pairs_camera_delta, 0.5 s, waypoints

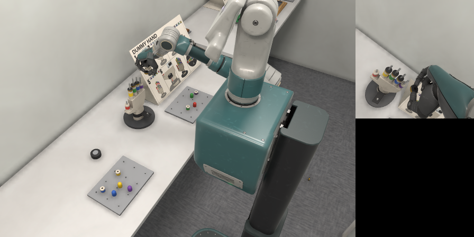R -131 -194 1318, -1 69 73, -86 -38 35, 8, tips 18 31 106, 18 62 108, 7 45 65, -10 41 58, -21 41 52. Base. Camera 1809, 0 -70 -71

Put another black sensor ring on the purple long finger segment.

position x=-33 y=+1 z=+8 rotation rx=+0.3 ry=+0.1 rz=+0.4 grip=-8 thumb thumb_x=+0 thumb_y=+2 thumb_z=-1 index index_x=+0 index_y=-5 index_z=-2 middle middle_x=+0 middle_y=+0 middle_z=+0 ring ring_x=+0 ring_y=+0 ring_z=+0 little little_x=+0 little_y=+0 little_z=+0 | base forward=+0 left=+0 turn_left=+0.0
